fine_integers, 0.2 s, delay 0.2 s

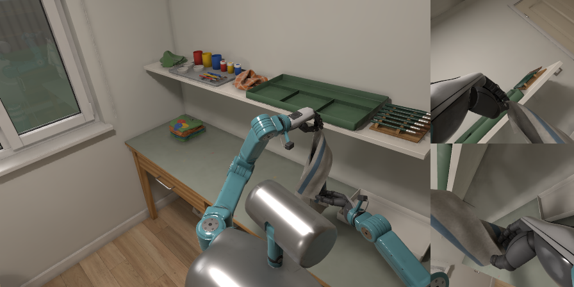R 504 98 1104, -23 97 -4, 91 20 -37, 31, tips 15 24 124, 21 70 125, 4 71 125. L 541 164 1352, 68 -19 -71, -68 19 -71, 0, tips 15 -46 122, 22 -57 126, 5 -47 121. Base. Camera -295 -289 1875, 54 66 -52, 73 -67 -9
50358,9784,110429,-12603,-10794,-7356,3133,1544,2411,12419,2121,6980,12506,422,7108,12504,54128,16383,135162,-15383,20239,-8357,0,1525,-4597,12189,2210,-5747,12632,524,-4692,12093,0,0,0

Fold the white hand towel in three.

50130,10286,110399,-12441,-10872,-7298,3251,1541,2298,12404,2120,7071,12507,419,7106,12508,54112,16376,135176,-15375,20242,-8369,0,2047,-7779,10230,1884,-2706,11035,474,-4286,11830,2,19,1
